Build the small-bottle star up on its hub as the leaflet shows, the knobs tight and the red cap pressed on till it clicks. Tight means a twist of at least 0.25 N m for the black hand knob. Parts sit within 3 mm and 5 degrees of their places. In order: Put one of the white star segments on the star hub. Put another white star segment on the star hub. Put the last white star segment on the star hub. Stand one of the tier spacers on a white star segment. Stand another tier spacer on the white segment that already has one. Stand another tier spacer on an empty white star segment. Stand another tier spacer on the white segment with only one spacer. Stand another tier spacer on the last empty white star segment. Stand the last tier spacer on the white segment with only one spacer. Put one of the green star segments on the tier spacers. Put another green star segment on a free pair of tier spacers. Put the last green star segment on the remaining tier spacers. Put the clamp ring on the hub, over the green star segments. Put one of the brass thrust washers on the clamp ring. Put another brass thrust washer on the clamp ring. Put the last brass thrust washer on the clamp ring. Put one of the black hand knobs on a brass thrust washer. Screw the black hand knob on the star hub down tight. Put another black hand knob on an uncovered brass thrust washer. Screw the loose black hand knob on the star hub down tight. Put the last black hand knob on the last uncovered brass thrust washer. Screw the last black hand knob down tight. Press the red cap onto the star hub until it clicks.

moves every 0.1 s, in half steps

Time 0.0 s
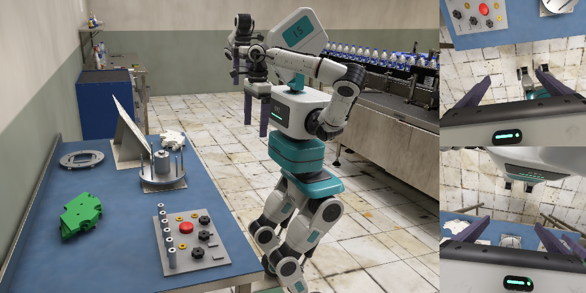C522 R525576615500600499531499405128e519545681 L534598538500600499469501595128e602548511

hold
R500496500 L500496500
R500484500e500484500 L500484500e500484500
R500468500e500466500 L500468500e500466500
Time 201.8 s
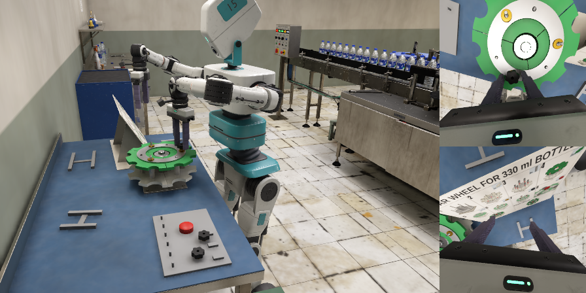C522 R404612668500600500515500599098e432571732 L462634583500600500424500565049e501559520

L500500500500392500460
L500500500500434500460
L500500500500476500460
hold
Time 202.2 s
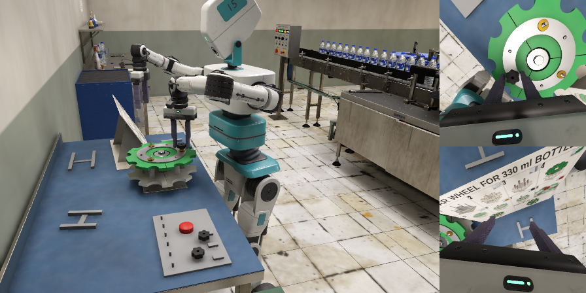C522 R404612668500600500515500599098e432571732 L462634583500600500402500519039e502556521

L500500500500500500461
hold
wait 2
L500500500500550500500
L500500500500598500500e499516494
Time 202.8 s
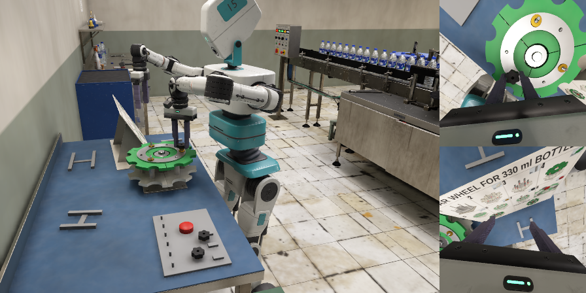C522 R404612668500600500515500599098e432571732 L462634583500600500410500543038e501557520

L500500500502614500500
L500500500502616500500
L500500500500616500500e498516496
L500500502502616500500
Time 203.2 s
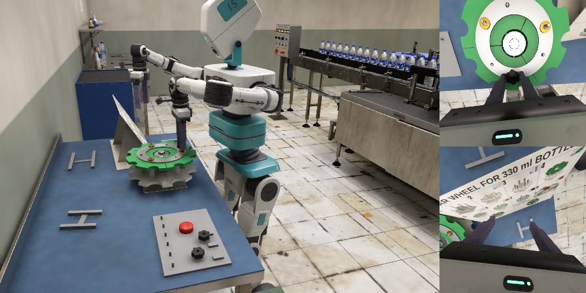C522 R404612668500600500514500599098e432571732 L462634583500600500474500597038e501561519

L500500502502616500500
L500498502500616500500e498516496
L500498502502616500500
L500498502502616500500e498512500
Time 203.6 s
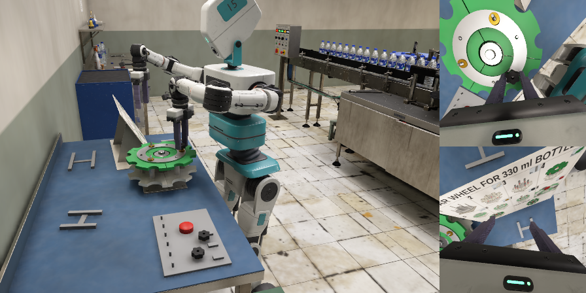C522 R404612668500600500515500599098e432571732 L462634583500600500548500588038e500565519

L500498502500616500500
L500498502500616500500
L500498502500616498500
L500498502500616498500e498508500
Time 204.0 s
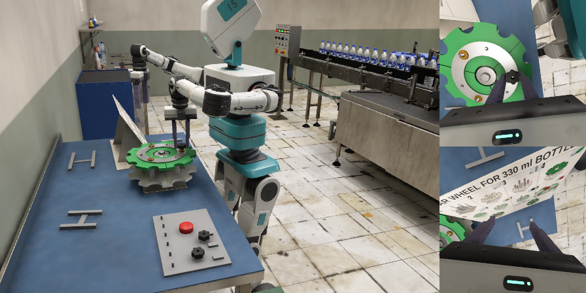C522 R404612668500600500514500599098e432571732 L462634583500600500600500509038e500568518

L500498502500618500500
L500498502500616500500
L500498502500616498500
L500498502500616498500e496510502
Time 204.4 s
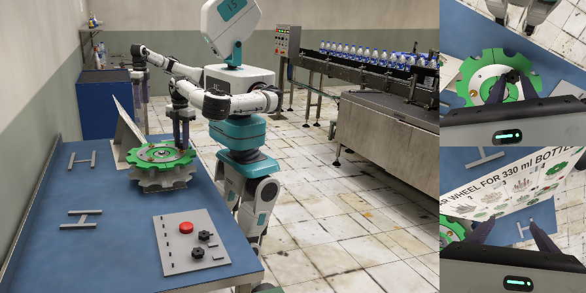C522 R404611668500600500515500599098e432572732 L462634583500600500571500429038e499571518

L500498502500616500500
L500498502500616500500
L500498502500616500500e498506502
L500498502500616500500
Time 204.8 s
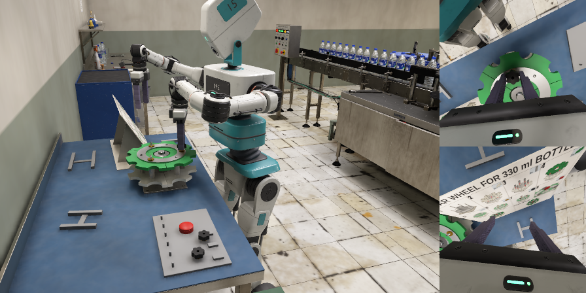C522 R404612668500600500515500599098e432571732 L462634583500600500491500400038e499573518

L500498502500618500500
L500498502500610500514
L500498502500568500511e498502502
L500498502500524500500
